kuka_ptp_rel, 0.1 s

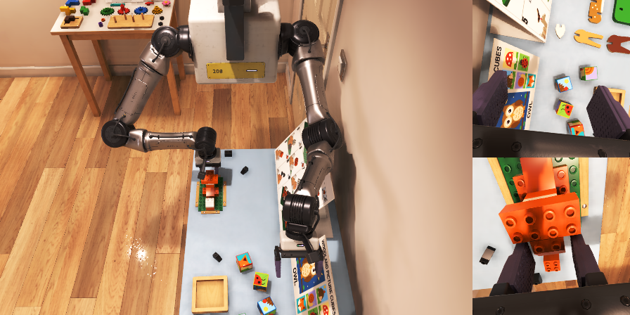R joints 38 37 -82 128 43 -95 85, 287 -111 89, 0 0 -100, 1 -100 0, 44. L joints 68 9 -40 50 28 -74 23, 794 162 307, 57 0 -82, 0 -100 0, 94. Torso joints 395. Base. Camera 1211 20 1285, -64 -2 -77, 0 100 -2

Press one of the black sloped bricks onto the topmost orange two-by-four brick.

; hold
